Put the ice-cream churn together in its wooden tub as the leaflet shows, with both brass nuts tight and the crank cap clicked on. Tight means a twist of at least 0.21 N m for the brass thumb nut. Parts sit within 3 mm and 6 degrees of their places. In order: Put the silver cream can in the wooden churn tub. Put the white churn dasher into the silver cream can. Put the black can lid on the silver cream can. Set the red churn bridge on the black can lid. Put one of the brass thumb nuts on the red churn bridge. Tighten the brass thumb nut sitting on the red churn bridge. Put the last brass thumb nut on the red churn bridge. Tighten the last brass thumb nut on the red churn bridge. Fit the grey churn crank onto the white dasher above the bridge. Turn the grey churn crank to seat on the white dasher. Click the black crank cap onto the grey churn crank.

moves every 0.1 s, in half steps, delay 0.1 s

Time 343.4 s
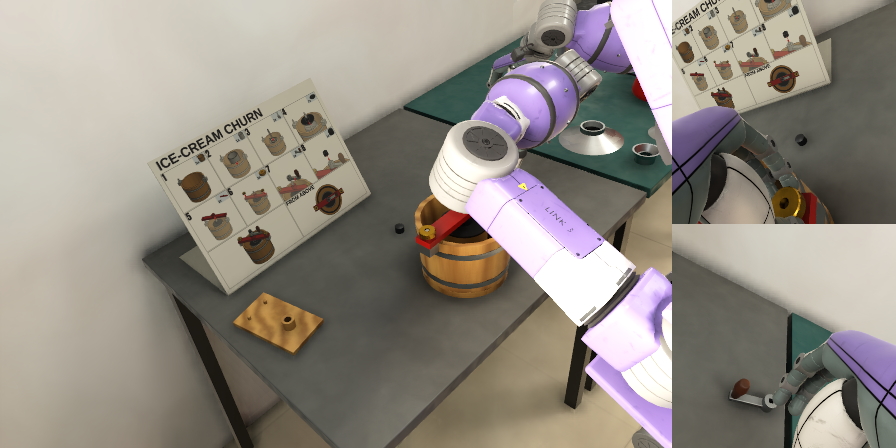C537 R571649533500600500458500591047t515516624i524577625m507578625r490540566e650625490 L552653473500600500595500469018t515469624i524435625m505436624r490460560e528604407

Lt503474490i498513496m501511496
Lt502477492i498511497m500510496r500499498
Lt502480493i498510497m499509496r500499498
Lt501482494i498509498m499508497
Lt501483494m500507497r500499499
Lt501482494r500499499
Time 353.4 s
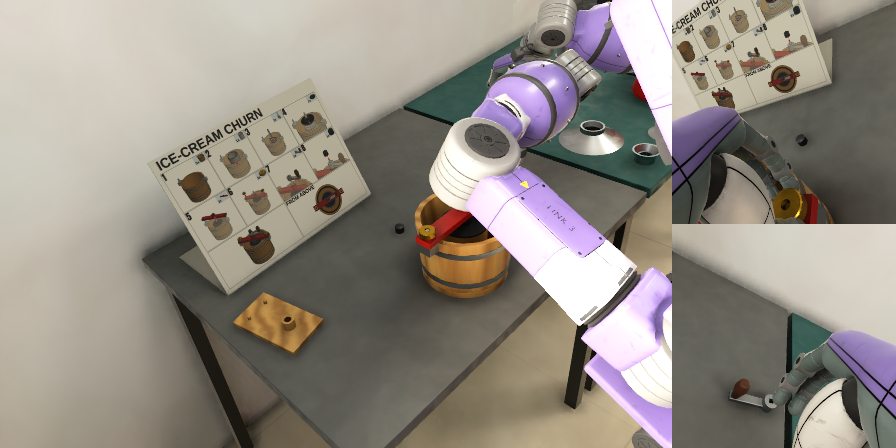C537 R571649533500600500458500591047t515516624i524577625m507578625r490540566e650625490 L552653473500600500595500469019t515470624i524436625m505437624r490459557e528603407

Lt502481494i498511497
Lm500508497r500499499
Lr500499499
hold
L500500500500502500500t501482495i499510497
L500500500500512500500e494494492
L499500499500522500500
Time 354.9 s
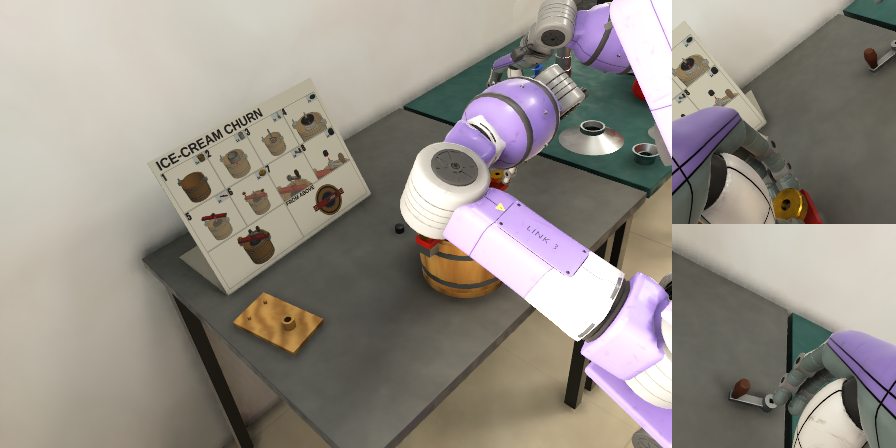C537 R571649533500600500458500591047t515516624i524577625m507578625r490540566e650625490 L552653473499600500552500415019t515471624i523435625m506437625r490457555e514607395

L500500500501550499500
L500500500500550500500t501482494m500508497
L500500500500550500500
L500500500500550500500
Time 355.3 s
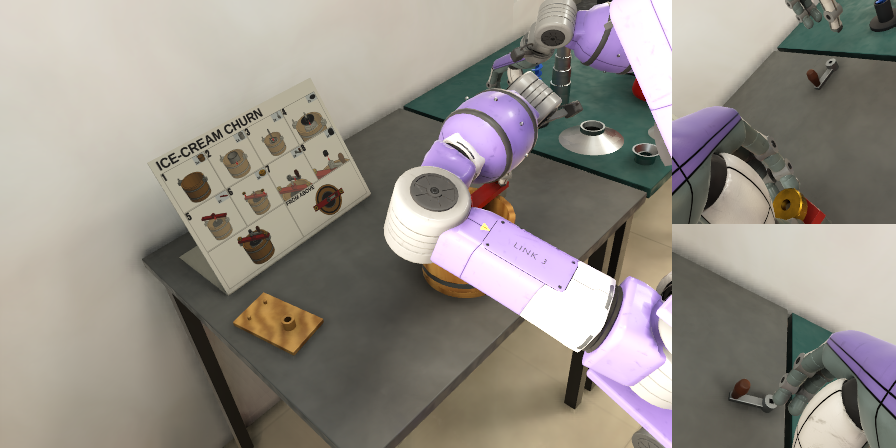C537 R571649533500600500458500591047t515516624i524577625m507578625r490540566e650625490 L552653473500600500522500402019t515470624i524436625m506437625r490457555e509611389

L500500500500550500500
L499500501500550500500
L500500500501550499500e490522493
L500500500500550500500
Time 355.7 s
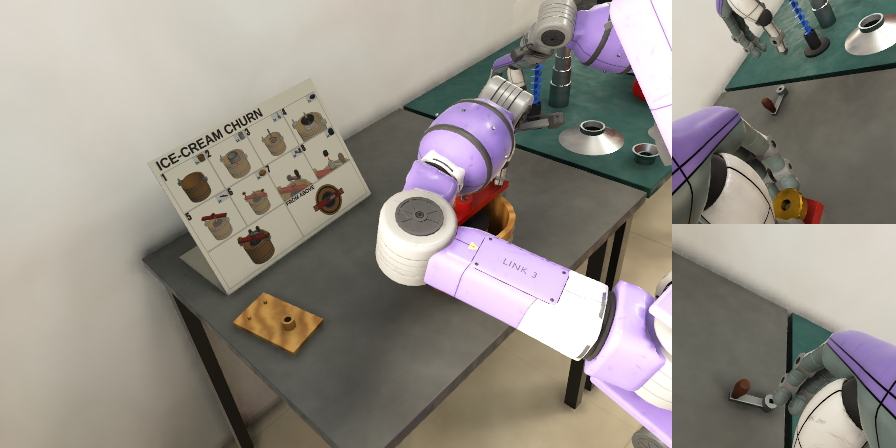C537 R571649533500600500458500591047t515516624i524577625m507578625r490540566e650625490 L552653473500600500484500401019t515471624i524436625m506437625r490457555e505616387

L500500500500550500500
L500500500500550500500
L500500500500550500500
L501500501500552500500
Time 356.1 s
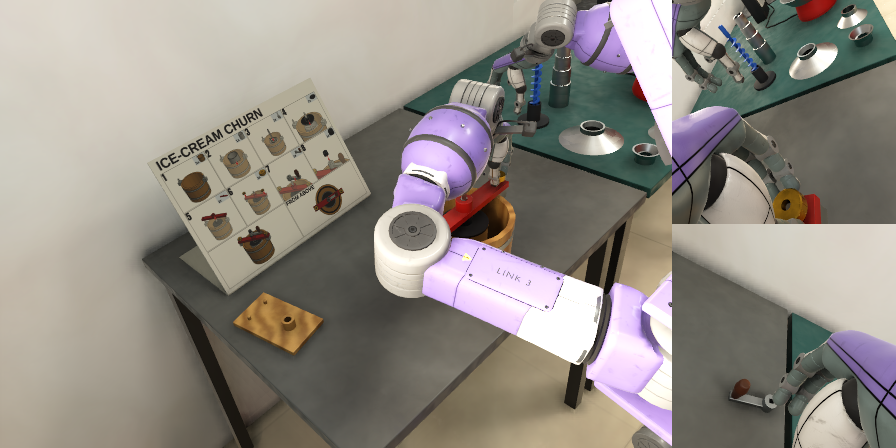C537 R571649533500600500458500591047t515516624i524577625m507578625r490540566e650625490 L552653473500600500450500413019t515470624i524436625m506437625r490457555e505622389

L501500501500552500500
L501500501500550500500e514512526
L500500500499550501500
L500500500499552501500
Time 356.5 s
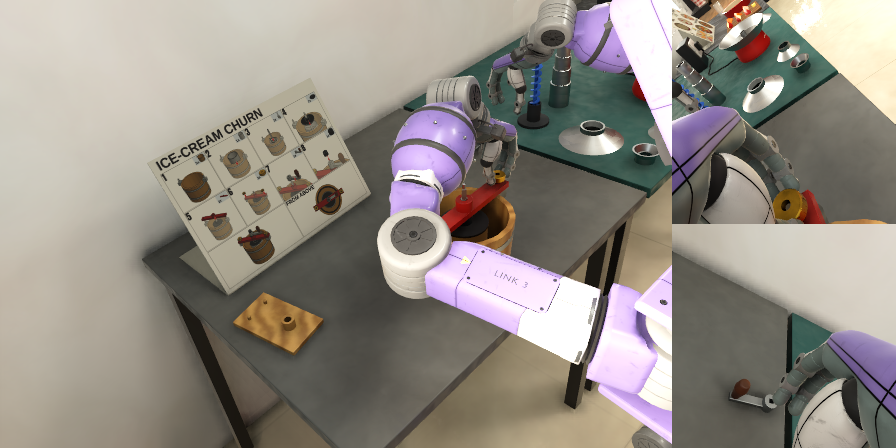C537 R571649533500600500458500591047t515516624i524577625m507578625r490540566e650625490 L552653473500600500422500438019t515471624i524436625m505437625r490457555e508626394

L501500501500552500500
L501500501500548500500
L500500500500540500500
L500500500500530500500
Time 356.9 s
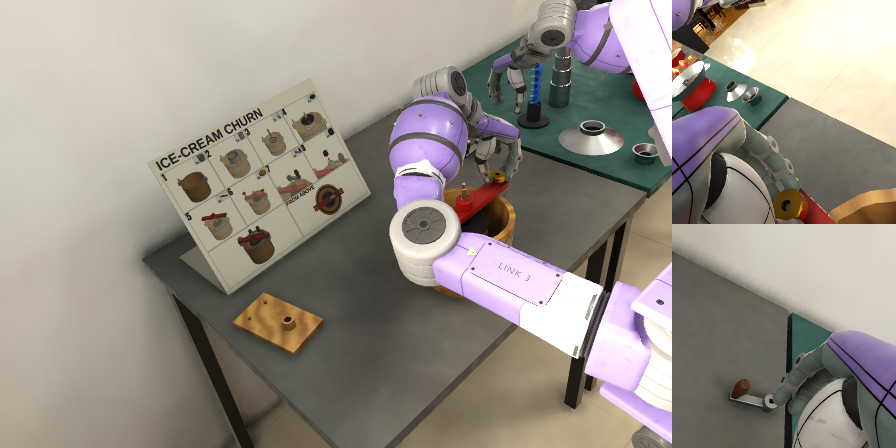C537 R571649533500600500458500591047t515516624i524577625m507578625r490540566e650625490 L552653473500600500405500470019t515471624i524436625m505437625r490457555e513628402

hold
L500500500499504501500
hold
hold
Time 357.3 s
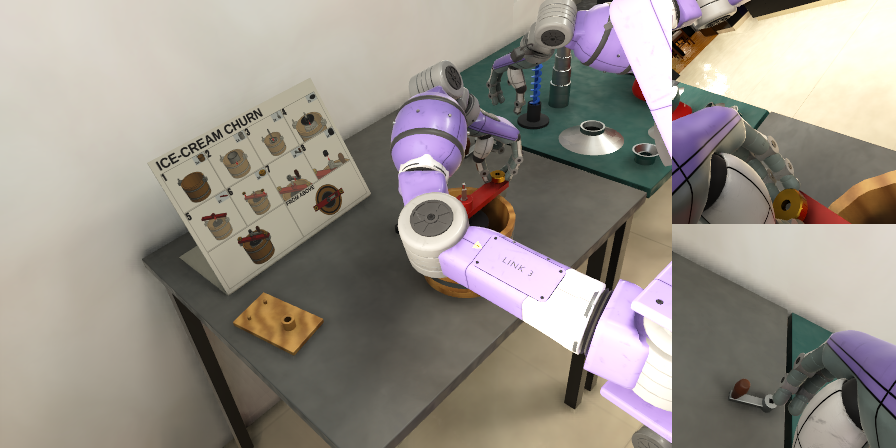C537 R571649533500600500458500591047t515516624i524577625m507578625r490540566e650625490 L552653473500600500402500479019t515471624i524436625m505437625r490457555e515628404

Lt501486496i498508498m500505498
Lt500495499i499503499m500502499
Lt500501500i500499500m500499500
Lt500501500m500499500
Lt500502500i500498500m500498500
Lt500502500i500498500m500498500
Lt500506500i500494500m500494500r500501502
Lt500507500i500493500m500492500r500501505
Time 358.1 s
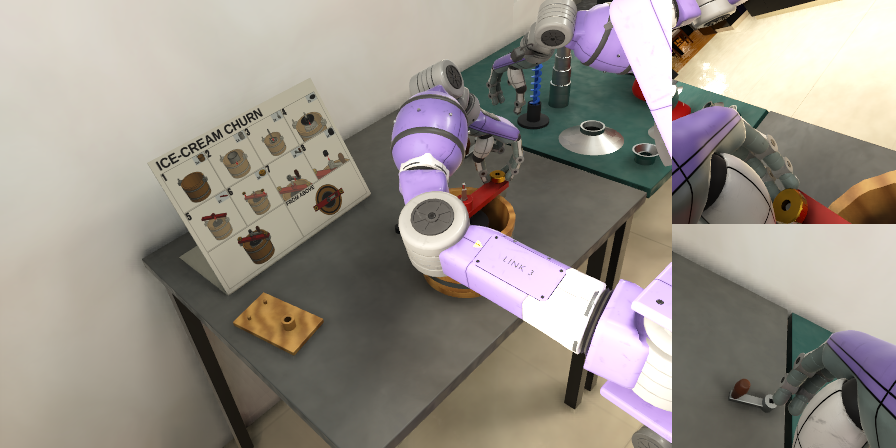C537 R571649533500600500458500591047t515516624i524577625m507578625r490540566e650625490 L552653473500600500402500479026t515474624i524433625m505434625r490457556e515628404

Lr500502507
Lm501496500r500502506
Lr500501505
hold
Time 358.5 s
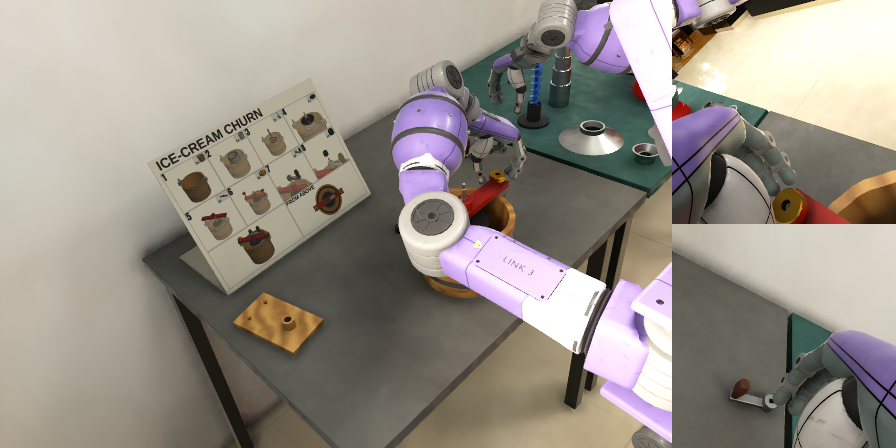C537 R571649533500600500458500591047t515516624i524577625m507578625r490540566e650625490 L552653473500600500402500479039t515480624i524426625m506426625r490460563e515628404

Lr500500502
hold
Lr500500501
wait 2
L499500501500486500500e489494485
L499500501501470501500
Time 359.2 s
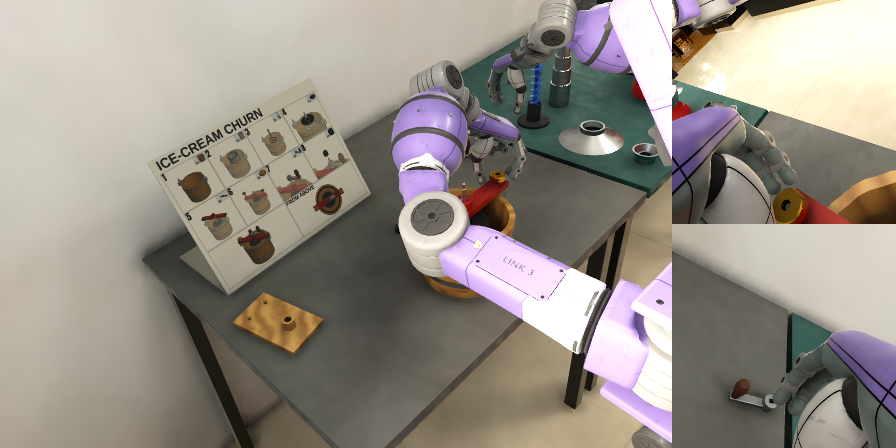C537 R571649533500600500458500591047t515516624i524577625m507578625r490540566e650625490 L552653473500600500402500478039t515480624i524426625m506426625r490460566e514627403

L499500499500452500500
L500500497500438500500
L500500500500430500500
L500500500501430499500e474476454
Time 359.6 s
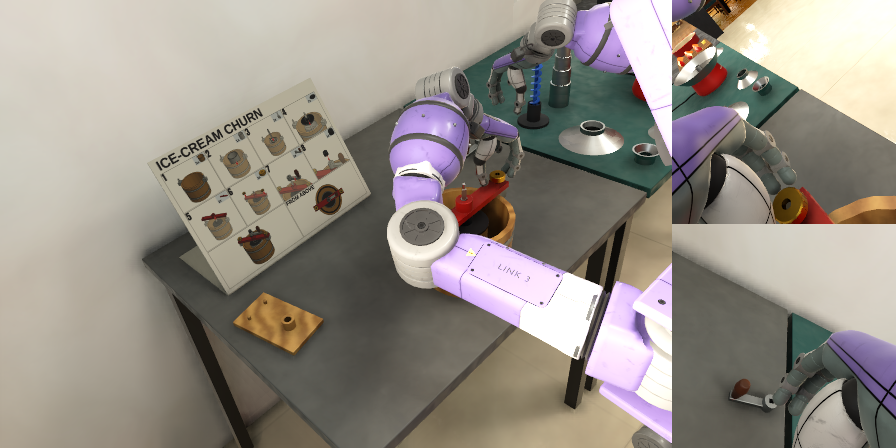C537 R571649533500600500458500591047t515516624i524577625m507578625r490540566e650625490 L552653473499600499418499443039t515480624i524426625m506426625r490460566e508626394

L501500499501428499500
L501498499500430500500
L501500499500430500500
L501500499501430499500
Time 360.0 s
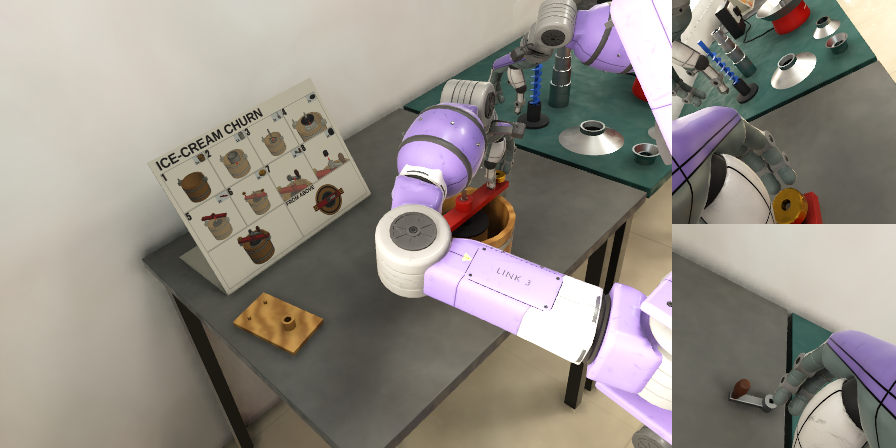C537 R571649533500600500458500591047t515516624i524577625m507578625r490540566e650625490 L552653473499600499458499409039t515480624i524426625m506426625r490460566e505618388

L501500499501430499500e511456497
L500498500500428500500
L500498500500428500500
L501500501500428500500
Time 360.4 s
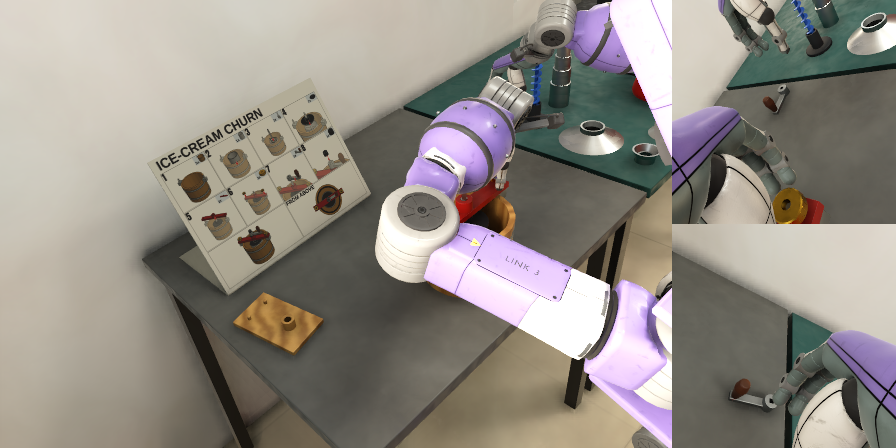C537 R571649533500600500458500591047t515516624i524577625m507578625r490540566e650625490 L552653473500600500509500400039t515480624i524426625m506426625r490460566e509610389

L500500500500428500500e537462531
L503500500500430500500
L503500500500430500500
L501500499500428500500
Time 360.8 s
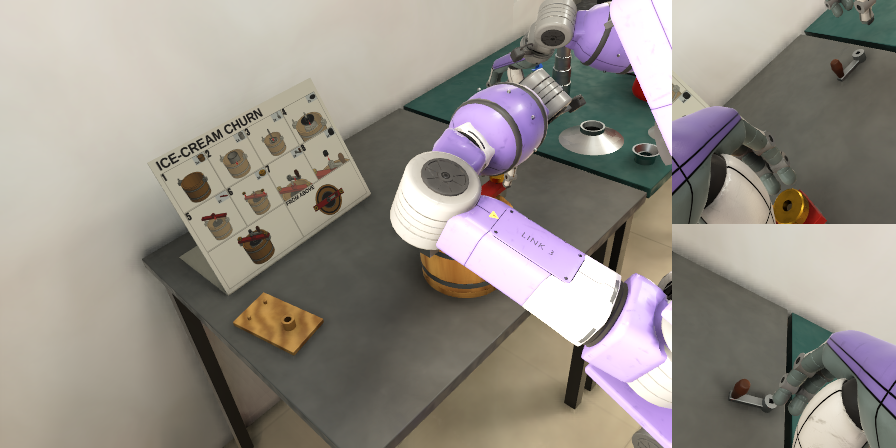C537 R571649533500600500458500591047t515516624i524577625m507578625r490540566e650625490 L552653473500600500557500418039t515480624i524426625m506426625r490460566e517603396

L500500500500430500500e550482543
L503500500499432501500
L503500500499444501500
L500500500500458500500
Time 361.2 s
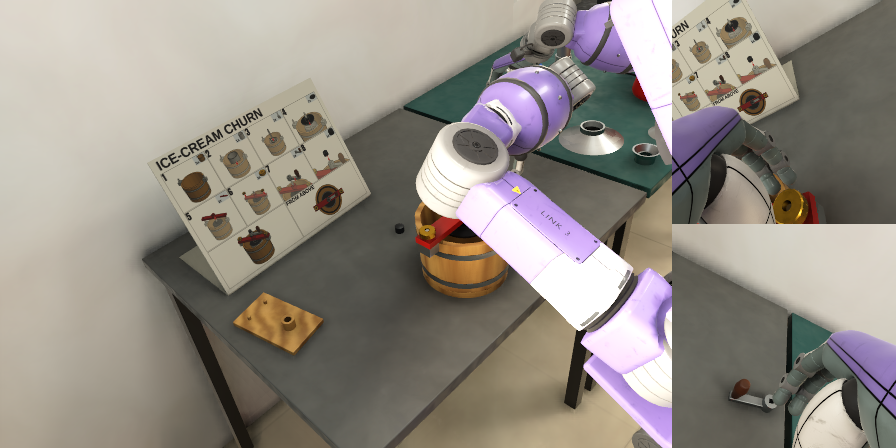C537 R571649533500600500458500591047t515516624i524577625m507578625r490540566e650625490 L552653472500600500592500460039t515480624i524426625m506426625r490460566e527601404

L497500500500478500500
hold
hold
hold
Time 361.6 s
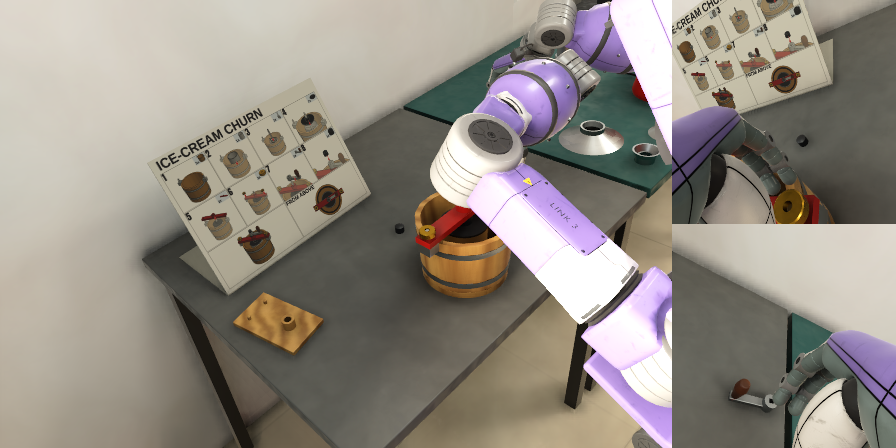C537 R571649533500600500458500591047t515516624i524577625m507578625r490540566e650625490 L552653472500600500595500469039t515480624i524426625m506426625r490460566e528601406

Lt500495500i500505500m500505500
Lt500489500i500511500m500511500
Lt500497500i500503500m500503500
Lt501489498i499505499m500505499r500500499
Lt503474491i498511496m499511495r500500497
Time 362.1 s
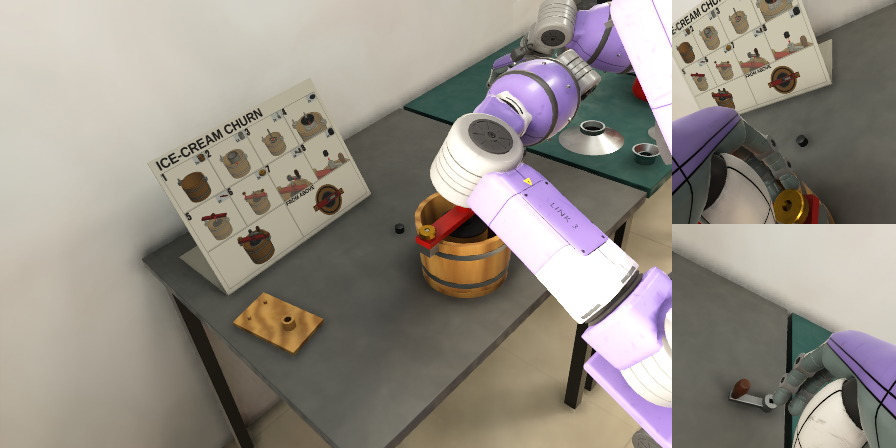C537 R571649533500600500458500591047t515516624i524577625m507578625r490540566e650625490 L552653472500600500595500469026t515473624i524433625m506432625r490460566e528601406

Lt505460482i497520493m499519492
Lt505460481i497520493m499517493r500500497
Lt505461481i497521493r500500497
Lt504462481i498520493
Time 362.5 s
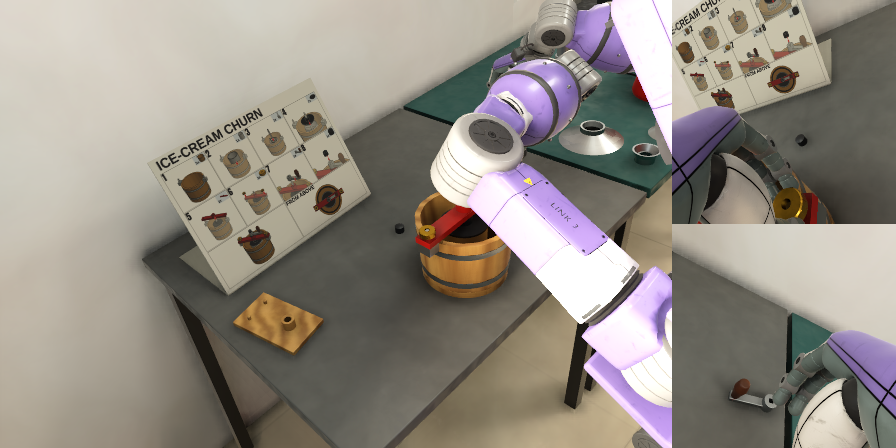C537 R571649533500600500458500591047t515516624i524577625m507578625r490540566e650625490 L552653472500600500595500469018t515469624i523435625m505437624r490460561e528601406

Lt504465484i498518494m500514494r500500497
Lt503470487i498515495m500511495r500499497
Lt502474490i498513496m500509496
Lt502478492i498511497m500507497r500499497
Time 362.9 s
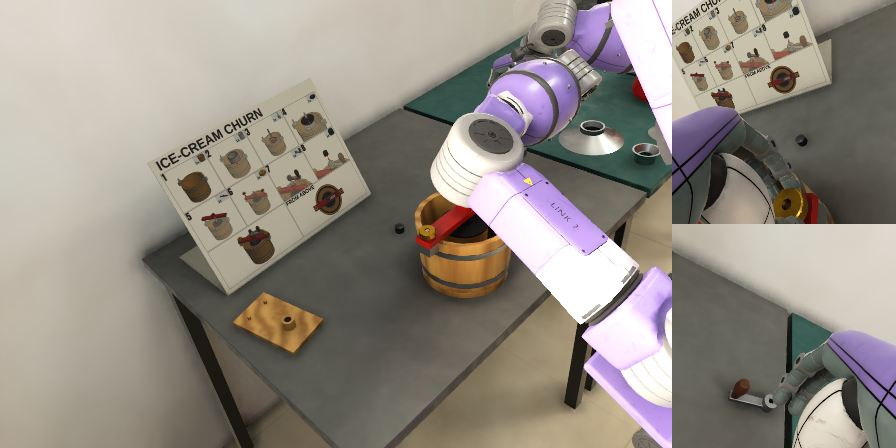C537 R571649533500600500458500591047t515516624i524577625m507578625r490540566e650625490 L552653472500600500595500469018t515470624i524435625m506437624r490459558e528601406

Lt502480493i498510497m500506498r500499498
Lt501482494i498509497m500505498
Lt501483494r500499499
Lt501482494m500506498r500499499
Lt502479493i498511497m500507498
Lt502476492i498512497m500508497
L499500499500504500500t502475491i498512496
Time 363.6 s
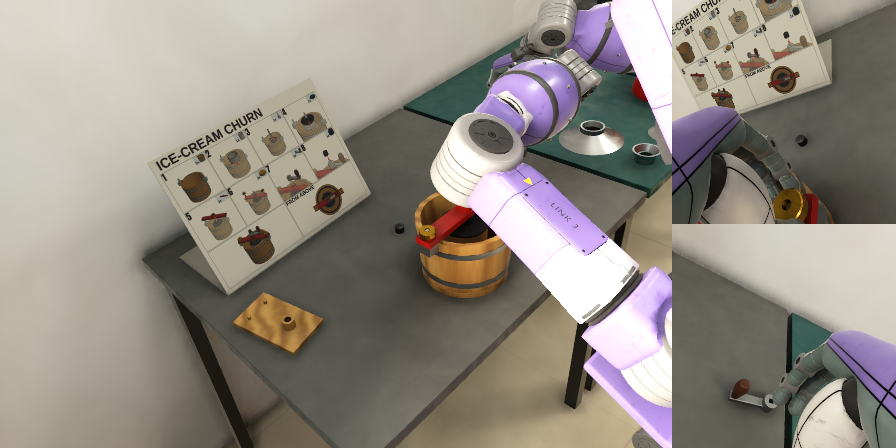C537 R571649533500600500458500591047t515516624i524577625m507578625r490540566e650625490 L552653472500600500595500469019t515470624i523435625m506436624r490457556e528601406

L500500500500514500500t502476491
L499500501500528500500t502477492e482498484
L499500501500542500500
L500500500500548500500
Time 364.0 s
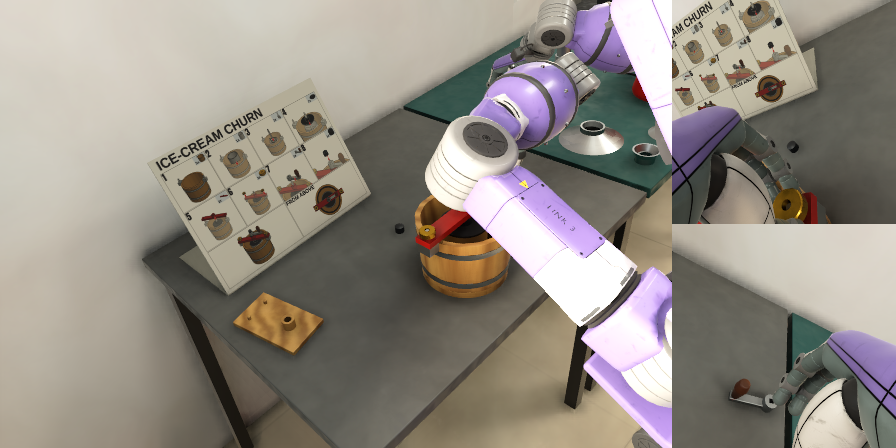C537 R571649533500600500458500591047t515516624i524577625m507578625r490540566e650625490 L552653472499600500587500451019t515470624i523435625m506436624r490457556e525601403

L499500501500550497500
L499500501499550499500t501481494i499510497m500506498e465508468
L500500500500550500500t501485495i499507498m500504498
L500500500500550500500t501482494i499509498m500505498
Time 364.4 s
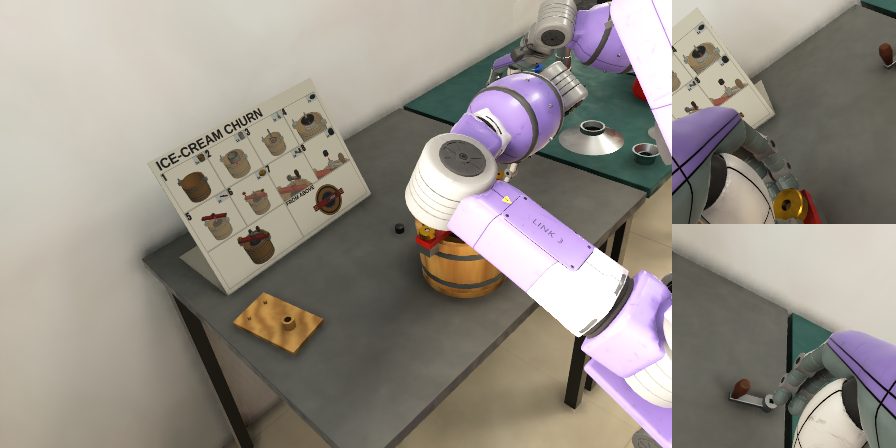C537 R571649533500600500458500591047t515516624i524577625m507578625r490540566e650625490 L552653472500600499563500422020t515470624i524435625m506436624r490457556e517603396

L499500501501550499500t502481494m500506498
L499500501501550499500t502484495i499509497m500505498
L499502501500550500500t502481494i498510497m500507498e473518473
L499502501500550500500t502479492i498511496m500507497
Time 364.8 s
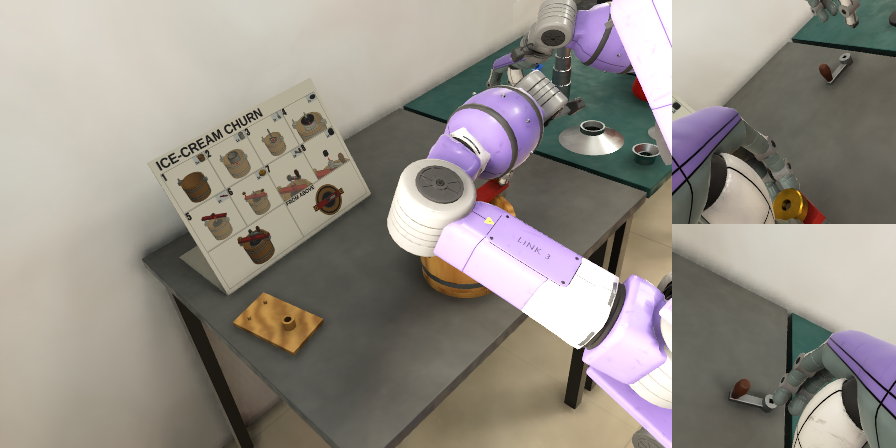C537 R571649533500600500458500591047t515516624i524577625m507578625r490540566e650625490 L552653473500600500530500405019t515470624i524435625m506436624r490457556e511608391

L499500501500550500500t503476491i498512496m500509497
L499500501500550497500
L500500500499550499500t503475491i498513496
L500500500500550500500
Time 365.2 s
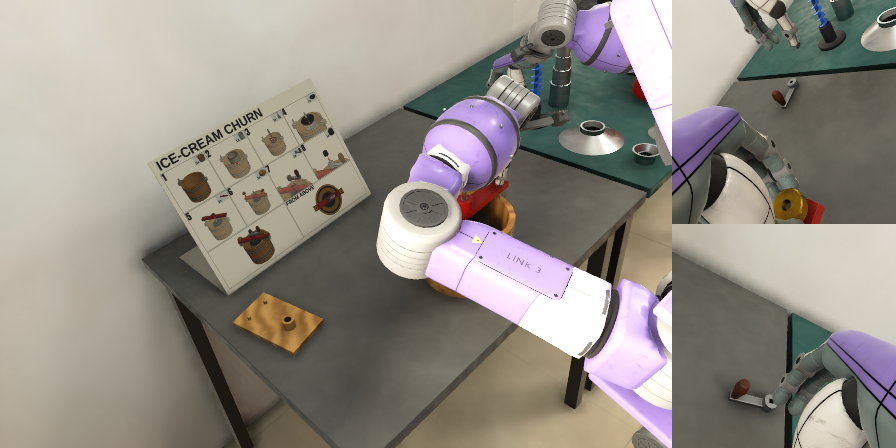C537 R571649533500600500458500591047t515516624i524577625m507578625r490540566e650625490 L552653473500600500494500400019t515470624i523435625m506436624r490457555e506613387

L500502500500550500500e490522493
L500502500500550500500t501479493i499511497m500507497
L501500501500550500500t501484495i499509498m500505498
L501500501499550499500t501485495i499508497m500504498
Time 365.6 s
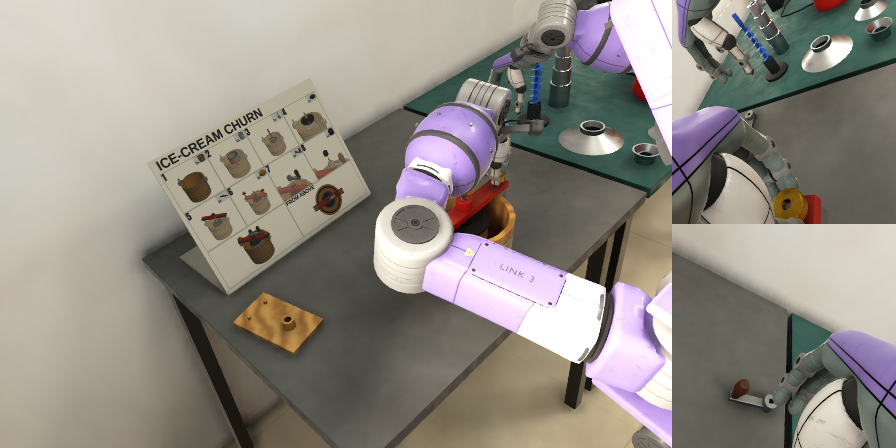C537 R571649533500600500458500591047t515516624i524577625m507578625r490540566e650625490 L552653473500600500458500409019t515470624i524435625m506436624r490457556e505618387

L501500501500552500500t501484495m500505498
L501500501500550500500t502482494i498509497m500506498
L501500501500550500500
L501502501500550500500t502477492i498512497m500508497
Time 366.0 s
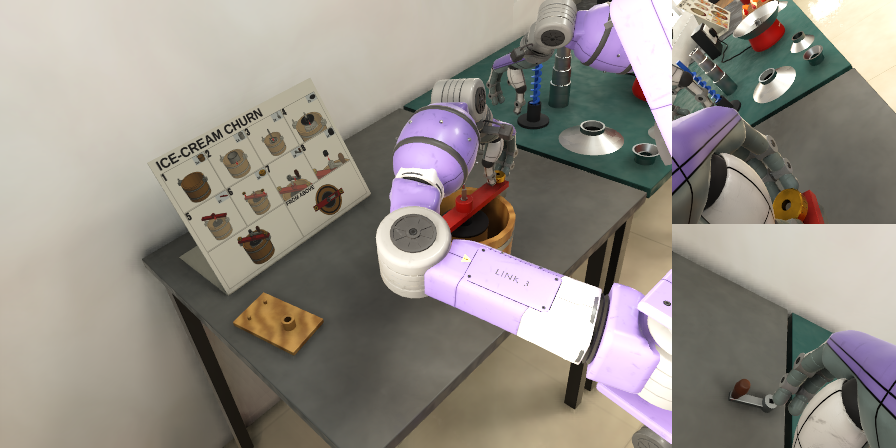C537 R571649533500600500458500591047t515516624i524577625m507578625r490540566e650625490 L552653473500600500428500431020t515470624i523435625m506436624r490457556e507624392

L501502501500550500500t503474490i498514496m500510496e518508530
L501500501499550501500t503473490
L501500501499550501500
L501500501499546501500t502474490
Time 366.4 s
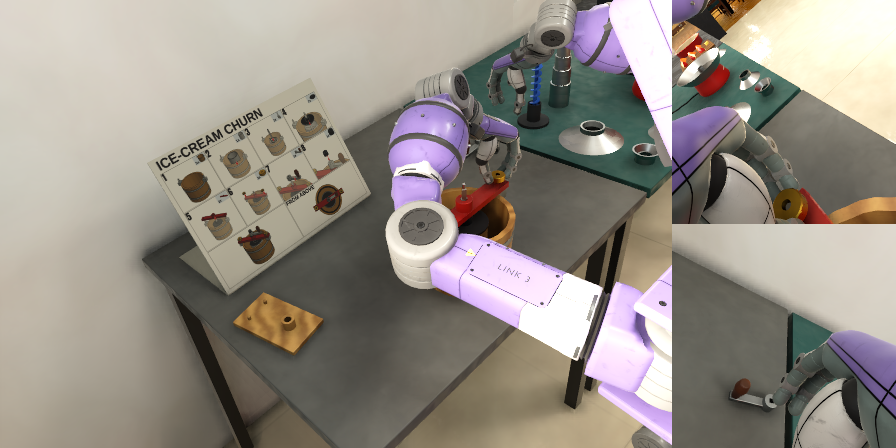C537 R571649533500600500458500591047t515516624i524577625m507578625r490540566e650625490 L552653473500600500408500461019t515470624i523435625m506436624r490457555e511626399

L500500500500536500500t502475491i499513496m499508497
L500500500500522500500t502476491i499512496
L501500501500510503500t502477492
Lt502478492m500507497
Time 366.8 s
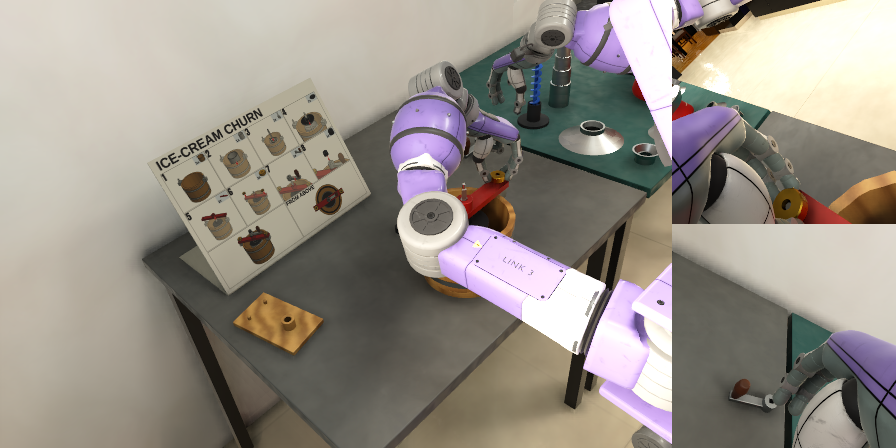C537 R571649533500600500458500591047t515516624i524577625m507578625r490540566e650625490 L552653473500600500402500479019t515470624i524435625m506436624r490457555e515627403

Li498511496
L500500500500500500500t502479493
Lt501489497i499506499m500503499
Lt500501500i500500501m500501500
Li500499500m500499500
Lt500501500i500499500m500499500
Lt500501500i500498500m500498500
Lt500502500i500497500m500497500
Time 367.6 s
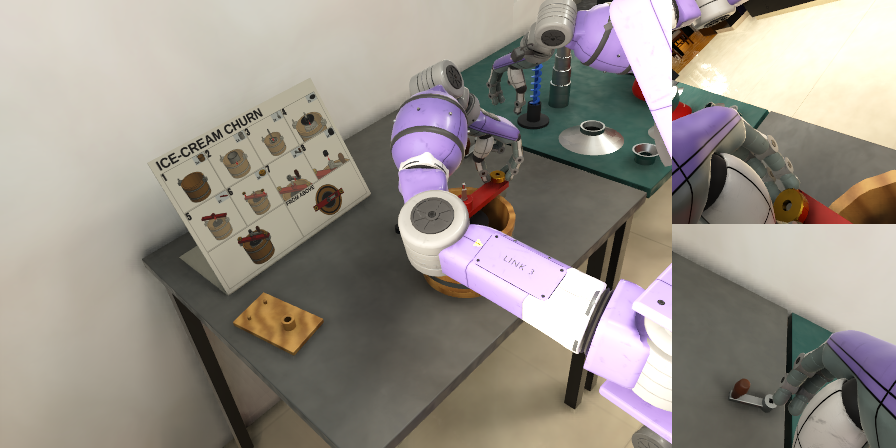C537 R571649533500600500458500591047t515516624i524577625m507578625r490540566e650625490 L552653473500600500402500479024t515473624i524433626m506434625r490457555e515627403

Lt500508500i500492500m500492500r500502504
Li500494500r500501505
Lm500495501r500501506
Li499499500r500501506
Lr500501505
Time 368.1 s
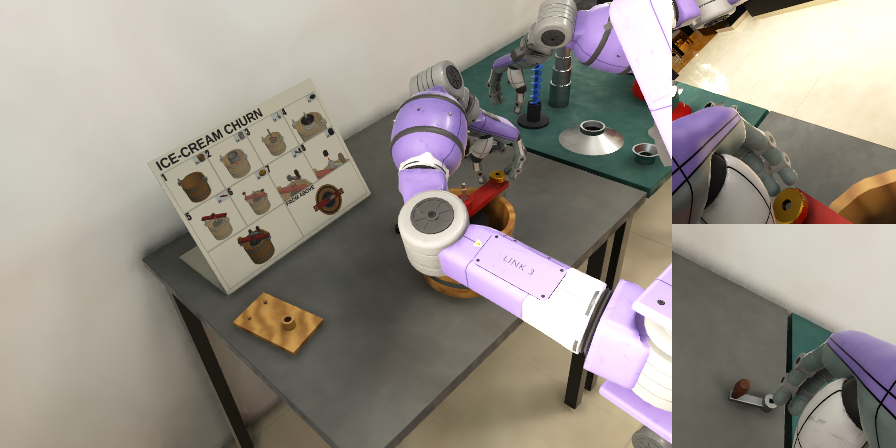C537 R571649533500600500458500591047t515516624i524577625m507578625r490540566e650625490 L552653473500600500402500479038t515480624i524426626m506426625r490458561e515627403

hold
hold
Lr500500501
Lm501500500
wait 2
L500500500500486500500
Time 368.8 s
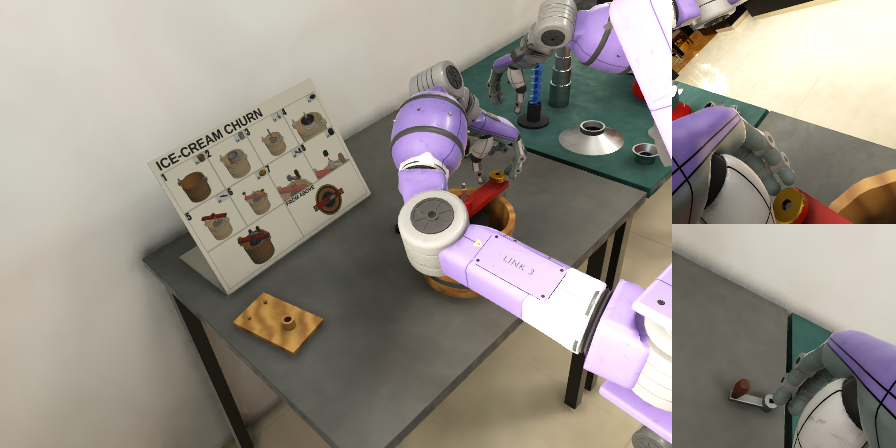C537 R571649533500600500458500591047t515516624i524577625m507578625r490540566e650625490 L552653473500600500402500479039t515481624i523426625m507426625r490459566e515627403

L500500500500468500500
L500500500500450500500e470490459
L501500499500438500500
L501500499500432500500
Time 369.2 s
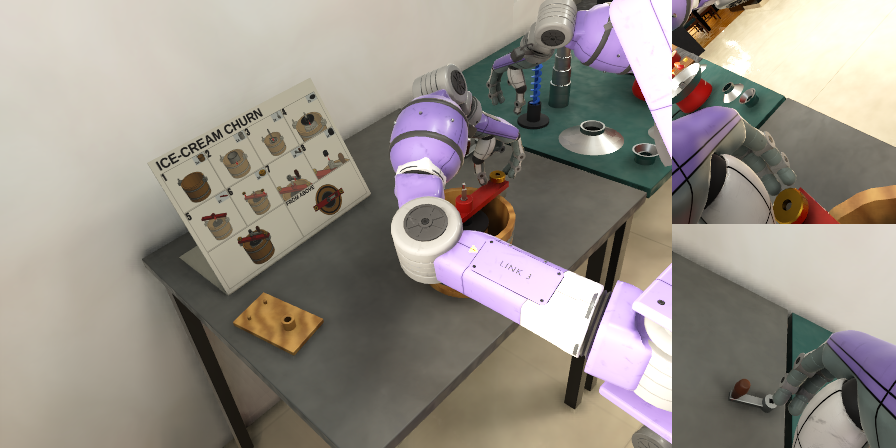C537 R571649533500600500458500591047t515516624i524577625m507578625r490540566e650624490 L552653473499600500412500453039t515481624i523426625m507426625r490459566e509625396

L501500499500430500500
L500498500501428499500e483466463
L500498500501430499500
L501500499501430499500
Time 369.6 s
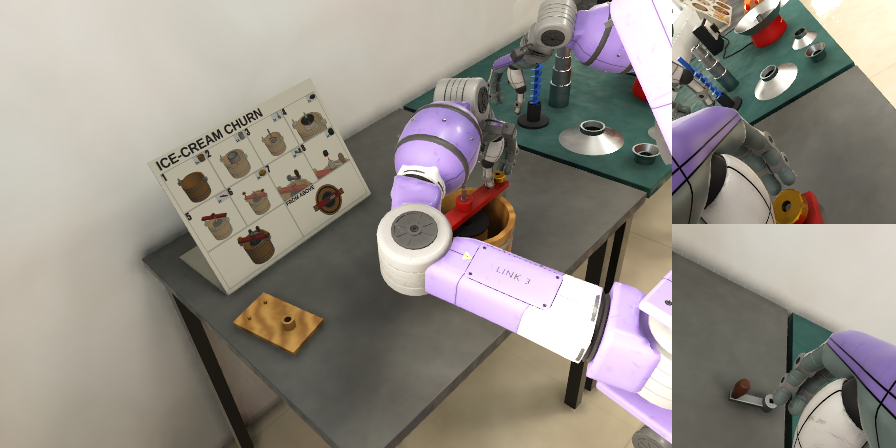C537 R571649533500600500458500591047t515516624i524577625m507578625r490540566e650625490 L552653473499600500446500416039t515481624i523426625m507426625r490459566e505619388

L501500499500428500500
L500500500500428500500
L500500500500428500500e519456506
L500500500501428499500
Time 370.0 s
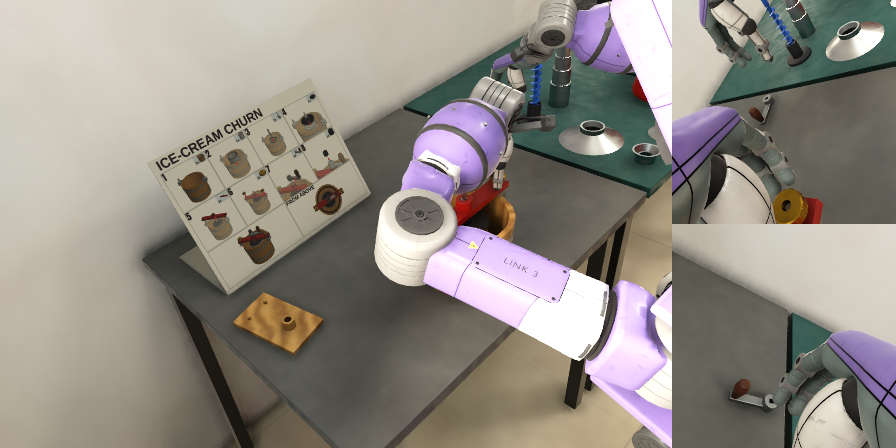C537 R571649533500600500458500591047t515516624i524577625m507578625r490540566e650625490 L552653473500600500496500400039t515481624i523426625m507426625r490459566e508610388

L501498499500430500500
L501500499500430500500e538464532
L501500501500430500500
L501500501500428500500
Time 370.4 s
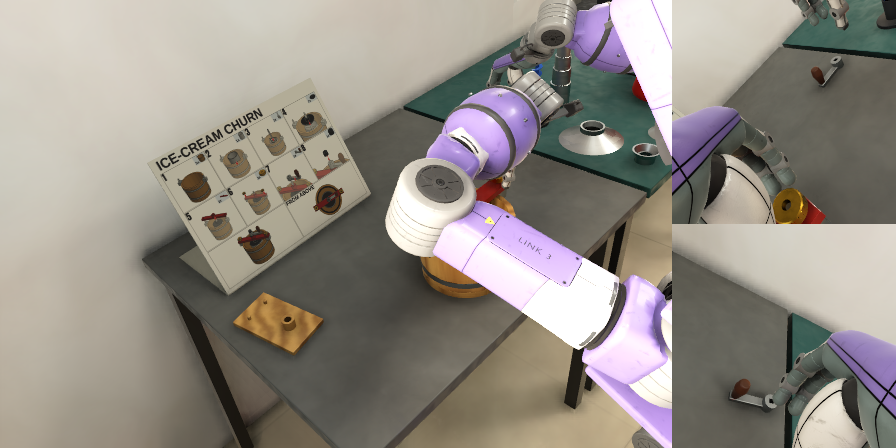C537 R571649533500600500458500591047t515516624i524577625m507578625r490540566e650625490 L552653473500600500546500411039t515481624i523426625m507426625r490459566e515603393

L501500501500428500500e542498549
L500500500500430500500
L501502499500432500500
L503500500499444501500
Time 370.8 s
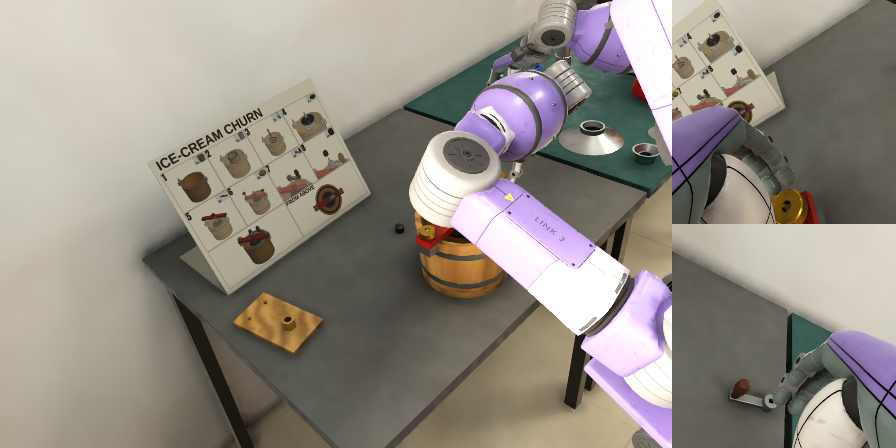C537 R571649533500600500458500591047t515516624i524577625m507578625r490540566e650625490 L552653473500600501587500451039t515481624i523426625m507426625r490459566e524603403

L503500500499458501500e535490524
L500500500500478500500
hold
hold
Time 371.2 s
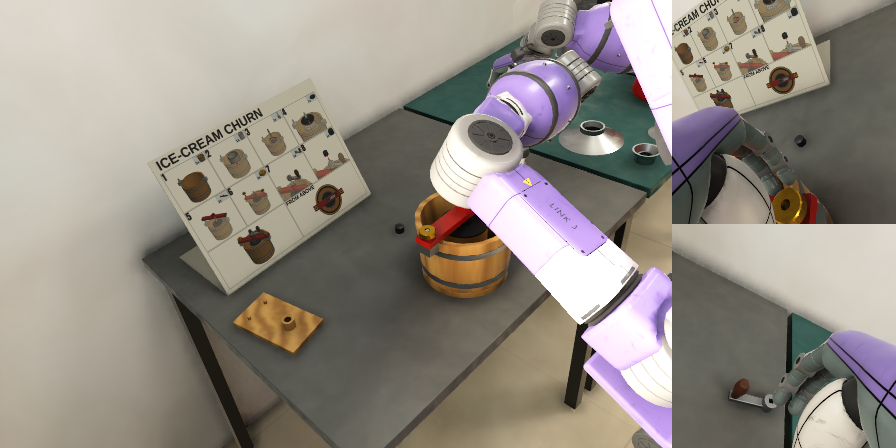C537 R571649533500600500458500591047t515516624i524577625m507578625r490540566e650625490 L552653473500600501595500469039t515481624i523426625m507426625r490459566e528601406

hold
Lt500498500i500503500m500503500
Lt500492500i500509500m500509500
Lt500497500i500503500m500502500
Lt501488498i500505499m499505498r500500499
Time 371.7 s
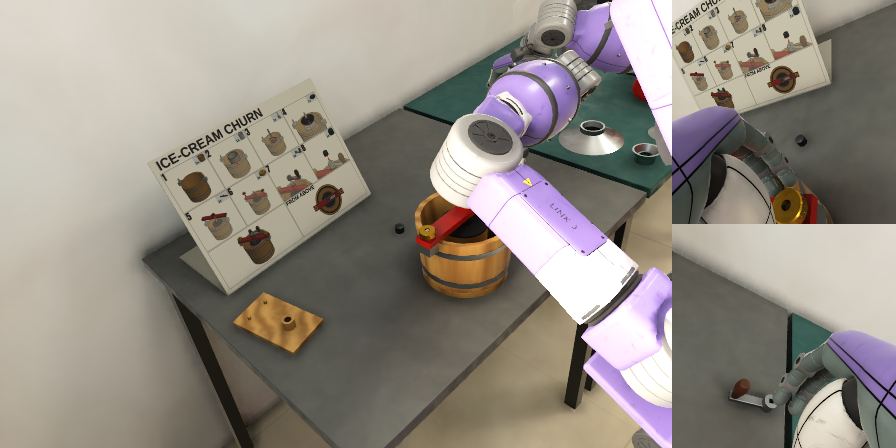C537 R571649533500600500458500591047t515516624i524577625m507578625r490540566e650625490 L552653473500600500595500469030t515476624i523431626m507432626r490459566e528601406

Lt500499500i500503500m500503500r500501500
Lt500498500i500505500m500505500
Lt500504501i500501500r500500501
Lt501489497i499506498m500505498r500500499
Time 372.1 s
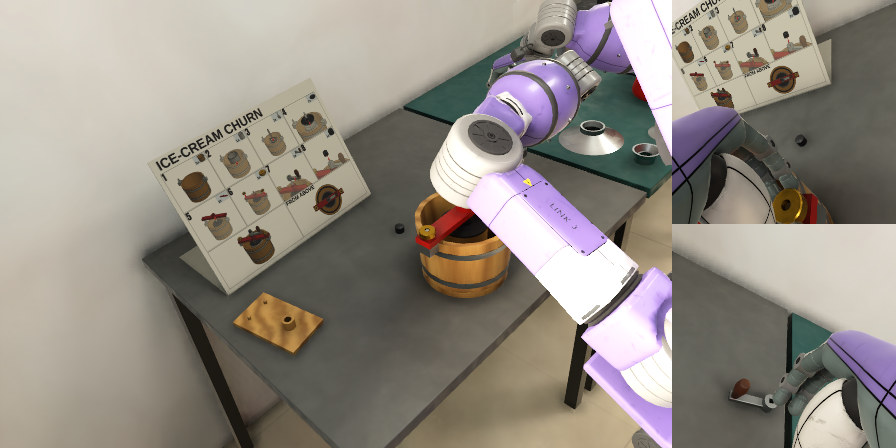C537 R571649533500600500458500591047t515516624i524577625m507578625r490540566e650625490 L552653473500600500595500469024t515474624i524434625m507435625r490460566e528601406

Lt503473490i498513495m499511494r500500497
Lt504461482i497519493m499517491
Lt504464484r500500497
Lt504464484i498520493m499517493r500500497
Lt504466485
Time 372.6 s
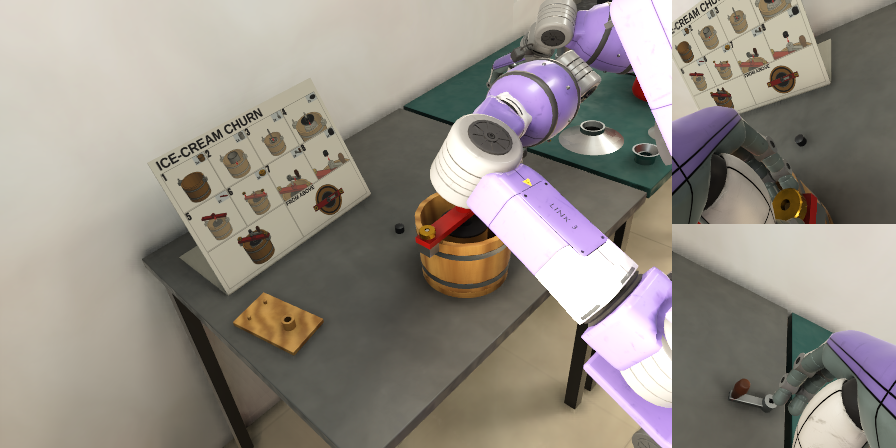C537 R571649533500600500458500591047t515516624i524577625m507578625r490540566e650625490 L552653473500600500595500469018t516470623i523436625m506437624r490460562e528601406

Lt503469487i498517494m499515494r500500497
Lt502473489i497514495m500512495r500499497
Lt502477492i497512496m501510496
Lt501480493i498511496m501508496r500499498
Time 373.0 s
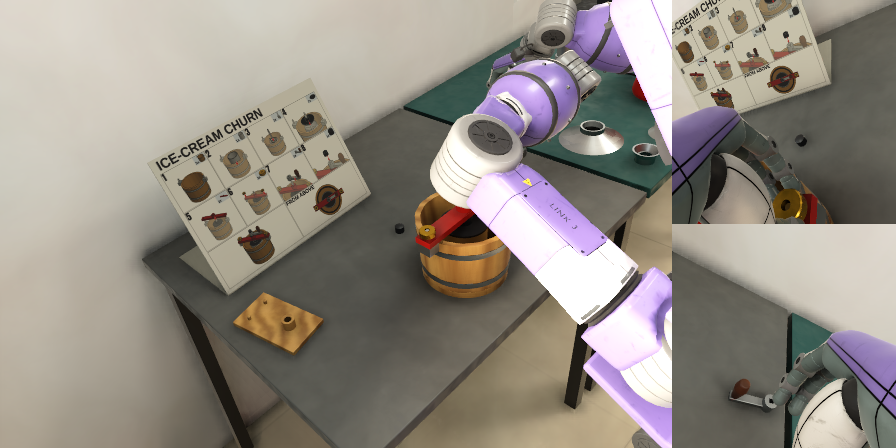C537 R571649533500600500458500591047t515516624i524577625m507578625r490540566e650625490 L552653473500600500595500469018t515470623i524436625m505437624r490459559e528601406

Lt501482494i499510497m501508497r500499498
Lt501483495i499509497m500507497
Lr500499499
Lr500499499
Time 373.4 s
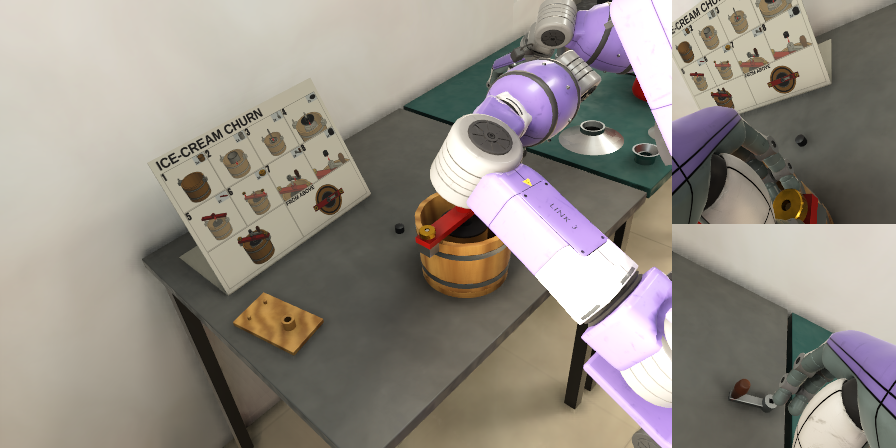C537 R571649533500600500458500591047t515516624i524577625m507578625r490540566e650625490 L552653473500600500595500469019t515471624i524436625m506436625r490458556e528601406

Lr500499499
L500500500500510500500t501481494i498510497m500508497
L500500500500522500500t501480493m500509496e488494486
L500500500500534500500t501479493i498511497
L500500500500544500500
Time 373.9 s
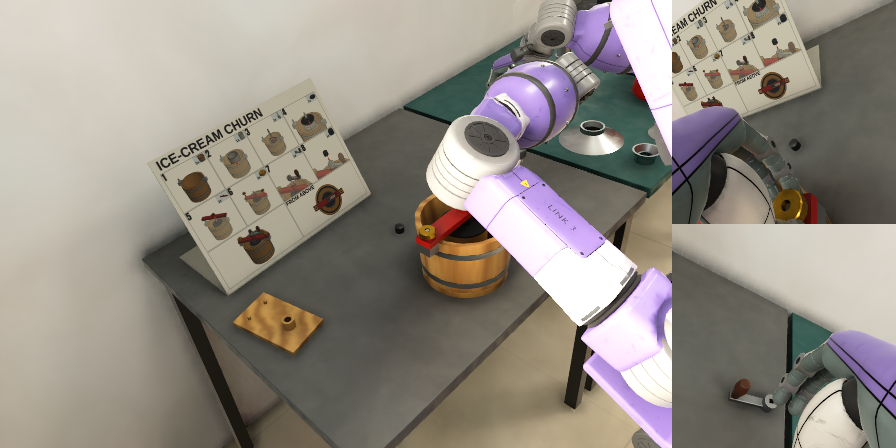C537 R571649533500600500458500591047t515516624i524577625m507578625r490540566e650625490 L552653473500600500589500455019t515471624i524436625m506436625r490457555e526601404

L500500500500550500500i498512496
L500500500500552500500
L500500500500550500500
L500500500500550500500e469508469
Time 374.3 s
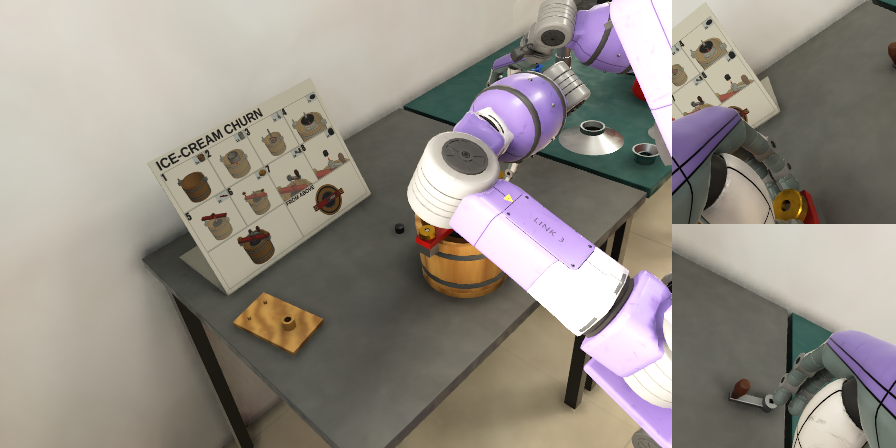C537 R571649533500600500458500591047t515516624i524577625m507578625r490540566e650625490 L552653473500600500567500426019t515471624i523436625m506436625r490457555e518603398

L500500500500550500500
L500500500499550499500
L500500500500552497500
L500500500501550499500
